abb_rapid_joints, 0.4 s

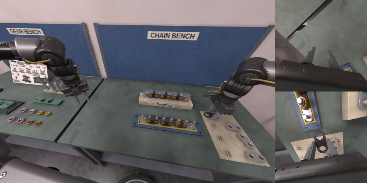R joints 114 41 -120 101 -74 15 53, 527 -340 115, 0 -1 -100, 100 7 0, 36. L joints 135 55 -131 121 -76 19 12, 431 404 171, 0 0 -100, 68 -73 0, 39. Torso joints 709. Base. Camera 133 17 563, 74 15 -66, 20 -98 0
T_ROB_R: MoveAbsJ [114.3,41.1,-120.1,101.4,-73.8,15.0,53.4], vmax, fine, tool0;
T_ROB_R: g_MoveTo 35.6;
T_ROB_L: MoveAbsJ [135.0,55.4,-131.2,120.6,-76.0,19.3,11.5], vmax, fine, tool0;
T_ROB_L: g_MoveTo 39.1;
Set_torso [709.1];
Set_base [0.0,0.0,0.0];

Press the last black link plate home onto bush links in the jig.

T_ROB_R: MoveAbsJ [116.0,34.1,-119.0,111.4,-69.9,15.3,70.3], vmax, fine, tool0;
T_ROB_R: g_MoveTo 0.0;
T_ROB_L: MoveAbsJ [135.1,55.4,-131.1,120.6,-76.1,19.4,11.5], vmax, fine, tool0;
Set_torso [708.0];
